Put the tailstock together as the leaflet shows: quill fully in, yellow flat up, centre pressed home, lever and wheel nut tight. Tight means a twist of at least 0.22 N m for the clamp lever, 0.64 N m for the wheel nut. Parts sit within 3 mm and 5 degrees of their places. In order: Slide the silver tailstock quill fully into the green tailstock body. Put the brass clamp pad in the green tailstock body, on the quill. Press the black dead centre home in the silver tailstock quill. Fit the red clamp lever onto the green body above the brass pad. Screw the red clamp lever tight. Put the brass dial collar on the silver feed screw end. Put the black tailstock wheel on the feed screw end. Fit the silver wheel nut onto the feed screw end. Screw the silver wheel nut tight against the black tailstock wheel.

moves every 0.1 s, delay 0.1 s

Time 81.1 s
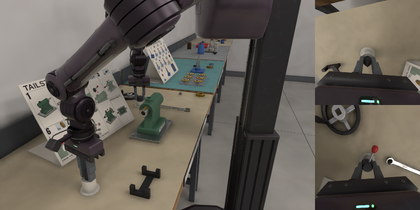C523 R472615549500600500599500510030e515490577 L447613389500600500418500557023e493501348

R501483499 L502481499
R501483499 L502475499
R501488500 L502473499
R501493500 L502479499
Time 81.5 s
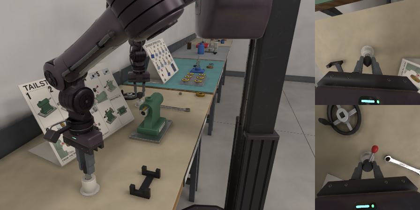C523 R472610549500600500599500510030e518487579 L447607388500600500418500557023e494498345

L500487500
hold
L501498500
hold
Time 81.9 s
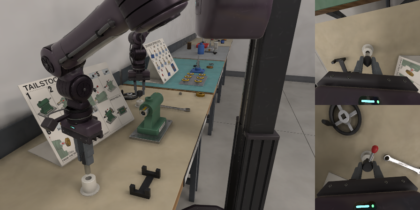C523 R473608549500600500599500510030e519487579 L447599388500600500418500557023e495495343

hold
hold
hold
L501499499
hold
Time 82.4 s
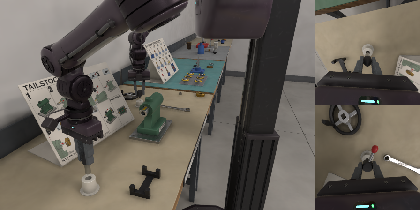C523 R473608549500600500599500510030e519487579 L447599388500600500418500557023e495495343

L501499499
L501499499
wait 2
R501493497 L502497501502500500500
R502486492 L503494504505501500500
R504476483e499489501 L505491509510503500500
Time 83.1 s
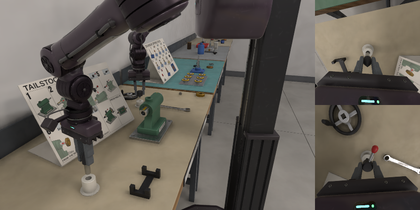C523 R472607549500600500599500510030e519487579 L447599388500600501418499557023e496495343

R506468474 L509489514514504499500
R508466467501501500500 L512491518517504499500
R510467462 L514494521518505499500
R510468458 L514496522519505499500
